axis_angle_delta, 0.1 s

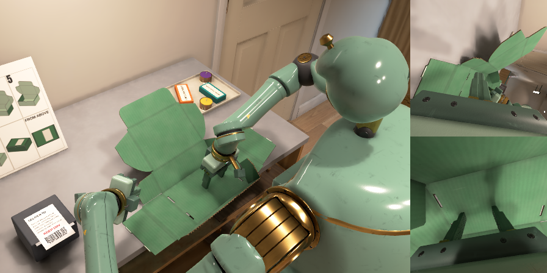R 420 -30 16, 15 1 -99, -6 100 0, 59. L 472 218 94, 36 -74 -57, 25 -52 82, 0. Base. Camera -131 626 954, 50 -55 -67, -68 -73 8

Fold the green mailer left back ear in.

right position: -0.3 -0.5 -1.1; rotation: -0.21 0.90 -0.39 0.8; gripper: 6.0
left position: 0.1 -0.1 0.0; rotation: 0.98 -0.09 -0.15 0.2
base: 0.0 0.0 0.0
